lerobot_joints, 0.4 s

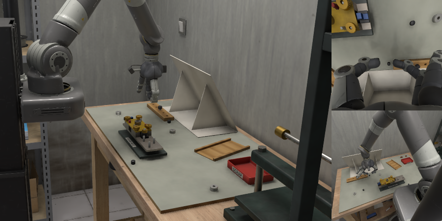R joints -28 34 10 108 -21 45 -58, 481 310 130, 1 0 -100, 0 100 0, 31, tips 0 -29 158, 30 122 160, 0 26 160, -30 124 157. Torso joints 883. Base. Camera 55 -1498 707, 25 91 -32, 97 -25 3
{"j1.pos": -28.3, "j2.pos": 33.7, "j3.pos": 10.1, "j4.pos": 108.2, "j5.pos": -21.0, "j6.pos": 44.7, "j7.pos": -57.7, "grip.pos": 20, "thumb_x.pos": 0.0, "thumb_y.pos": -28.7, "thumb_z.pos": 157.8, "index_x.pos": 30.3, "index_y.pos": 121.8, "index_z.pos": 159.6, "middle_x.pos": 0.0, "middle_y.pos": 25.8, "middle_z.pos": 160.1, "ring_x.pos": -30.3, "ring_y.pos": 124.4, "ring_z.pos": 157.0, "t1.pos": 883.2, "forward.pos": 0.0, "left.pos": 0.0, "turn_left.pos": 0.0}

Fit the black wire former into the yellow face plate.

{"j1.pos": -29.1, "j2.pos": 37.8, "j3.pos": 13.0, "j4.pos": 101.3, "j5.pos": -25.3, "j6.pos": 48.5, "j7.pos": -67.4, "grip.pos": 20, "thumb_x.pos": 0.0, "thumb_y.pos": -28.5, "thumb_z.pos": 157.8, "index_x.pos": 30.3, "index_y.pos": 125.8, "index_z.pos": 155.6, "middle_x.pos": 0.0, "middle_y.pos": 25.7, "middle_z.pos": 160.2, "ring_x.pos": -30.3, "ring_y.pos": 124.2, "ring_z.pos": 157.4, "t1.pos": 883.2, "forward.pos": 0.0, "left.pos": 0.1, "turn_left.pos": 0.0}
